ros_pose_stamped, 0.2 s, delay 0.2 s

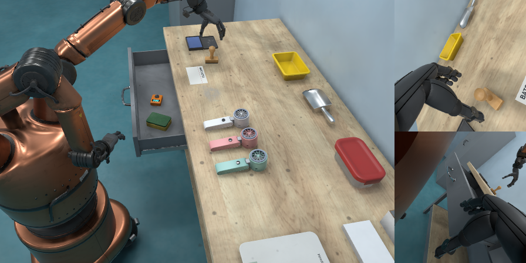R 210 187 89, -14 28 -95, -30 90 31, 81, tips 13 -10 103, 18 89 104, 3 89 105, -11 90 102. L 241 791 283, 0 0 -100, -91 -41 0, 77, tips 13 5 104, 17 -84 106, 3 -84 105, -11 -84 102. Camera 905 -287 989, -39 58 -72, 82 57 1
right_pose: {position: {x: 0.2096, y: 0.1866, z: 0.0888}, orientation: {x: 0.162, y: -0.974, z: -0.150, w: 0.048}}
right_gripper: {position: 0.0806}
right_thumb: {thumb_x: 0.0125, thumb_y: -0.0103, thumb_z: 0.1033}
right_index: {index_x: 0.0177, index_y: 0.0890, index_z: 0.1043}
right_middle: {middle_x: 0.0033, middle_y: 0.0895, middle_z: 0.1053}
right_ring: {ring_x: -0.0105, ring_y: 0.0899, ring_z: 0.1022}
left_pose: {position: {x: 0.2407, y: 0.7907, z: 0.2826}, orientation: {x: 0.839, y: -0.544, z: 0.001, w: 0.002}}
left_gripper: {position: 0.0767}
left_thumb: {thumb_x: 0.0128, thumb_y: 0.0054, thumb_z: 0.1045}
left_index: {index_x: 0.0175, index_y: -0.0840, index_z: 0.1055}
left_middle: {middle_x: 0.0033, middle_y: -0.0839, middle_z: 0.1053}
left_ring: {ring_x: -0.0109, ring_y: -0.0836, ring_z: 0.1022}

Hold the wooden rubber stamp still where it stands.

right_pose: {position: {x: 0.1959, y: 0.2058, z: 0.0476}, orientation: {x: 0.283, y: -0.944, z: -0.163, w: 0.052}}
left_pose: {position: {x: 0.2407, y: 0.7907, z: 0.2820}, orientation: {x: 0.839, y: -0.545, z: 0.001, w: 0.001}}
left_thumb: {thumb_x: 0.0131, thumb_y: 0.0056, thumb_z: 0.1047}
left_index: {index_x: 0.0174, index_y: -0.0840, index_z: 0.1055}
left_middle: {middle_x: 0.0033, middle_y: -0.0842, middle_z: 0.1056}
left_ring: {ring_x: -0.0109, ring_y: -0.0835, ring_z: 0.1022}
